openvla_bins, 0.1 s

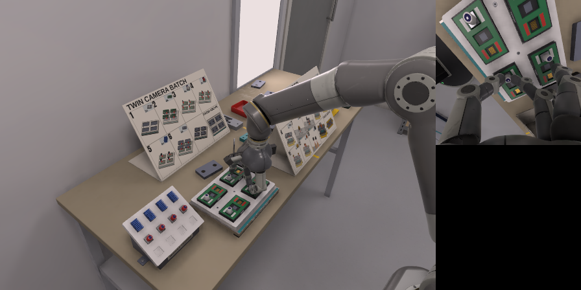R 110 130 966, -2 78 63, -34 -60 72, 9, tips 0 -18 175, 30 94 176, 0 14 178, -30 100 174. Base. Camera 739, 0 -81 -59

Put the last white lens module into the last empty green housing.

128 129 128 128 128 128 0 128 128 128 128 128 128 128 128 128 128 128 128 128 128 128
